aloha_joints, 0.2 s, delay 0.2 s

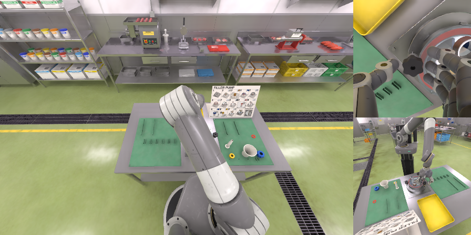R joints -63 53 -42 101 34 53 89, 532 291 114, 0 0 -100, -27 -96 0, 51, tips 0 -38 176, 30 35 178, 0 36 178, -30 36 178. Torso joints 905. Base. Camera 8 188 910, 55 25 -80, 41 -91 0
[-1.099, 0.918, -0.729, 1.767, 0.587, 0.928, 1.550, 0.33, 0.000, -0.038, 0.176, 0.030, 0.035, 0.178, 0.000, 0.036, 0.178, -0.030, 0.036, 0.178, 0.905, 0.000, 0.000, 0.000]

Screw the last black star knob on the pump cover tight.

[-0.959, 0.832, -0.525, 1.777, 0.399, 0.812, 0.867, 0.33, 0.000, -0.038, 0.176, 0.030, 0.035, 0.178, 0.000, 0.036, 0.178, -0.030, 0.035, 0.179, 0.906, 0.000, 0.000, 0.000]
